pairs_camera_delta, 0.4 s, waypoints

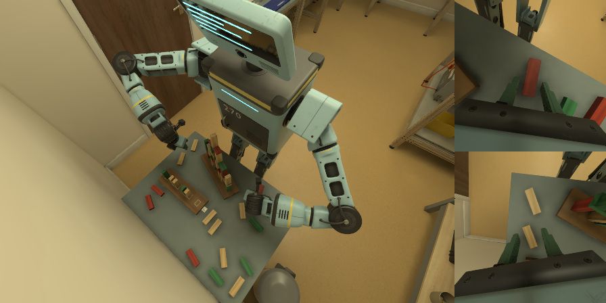R -236 -27 1057, 12 28 95, 94 28 -20, 44. L 156 212 1015, 23 2 97, 91 34 -23, 44. Base. Camera 1009, -3 -50 -87

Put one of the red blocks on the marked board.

L: position x=+0 y=+1 z=+2 grip=-29 | base forward=+0 left=+0 turn_left=+0.0
